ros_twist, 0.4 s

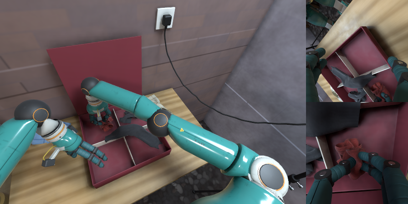R 671 20 803, 0 0 -100, 24 97 0, 2, tips 0 -9 144, 12 10 146, -12 11 146. L 486 144 906, -31 -22 -93, 76 54 -38, 120, tips 0 70 145, 12 -68 146, -12 -68 146. Base. Camera 218 114 1447, 48 -45 -75, -61 -79 8

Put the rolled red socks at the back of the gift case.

right_twist: {linear: {x: 0.004, y: -0.002, z: -0.008}, angular: {x: 0.03, y: 0.01, z: 0.00}}
right_gripper: {position: 0.000}
right_thumb: {thumb_x: 0.000, thumb_y: 0.000, thumb_z: 0.000}
right_index: {index_x: 0.000, index_y: 0.000, index_z: 0.000}
right_middle: {middle_x: 0.000, middle_y: 0.000, middle_z: 0.000}
left_twist: {linear: {x: 0.000, y: 0.000, z: 0.000}, angular: {x: 0.00, y: 0.00, z: 0.00}}
left_gripper: {position: 0.120}
left_thumb: {thumb_x: 0.000, thumb_y: 0.000, thumb_z: 0.000}
left_index: {index_x: 0.000, index_y: 0.000, index_z: 0.000}
left_middle: {middle_x: 0.000, middle_y: 0.000, middle_z: 0.000}
cmd_vel: {linear: {x: 0.000, y: 0.000}, angular: {z: 0.000}}
